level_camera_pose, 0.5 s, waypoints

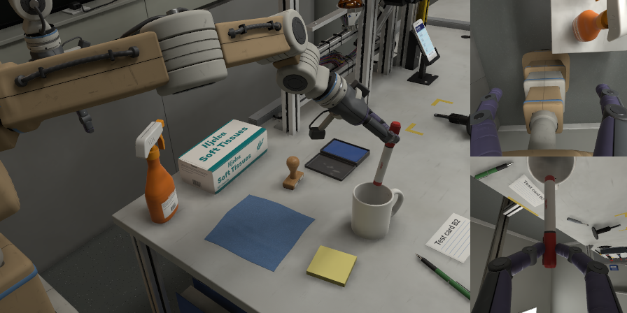R 249 462 733, 73 67 11, -14 0 99, 10, tips 0 -12 145, 0 15 145. L -381 420 827, 0 100 0, 75 0 -66, 126, tips 0 75 146, 0 -74 147. Camera 693, -5 55 83, 100 9 0
R562616433573567511486500599010t500500500i500500500 L405605457500600500575500434126t500500500i500500500

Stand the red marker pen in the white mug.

R560630433574567511485500599000t500528484i500460475
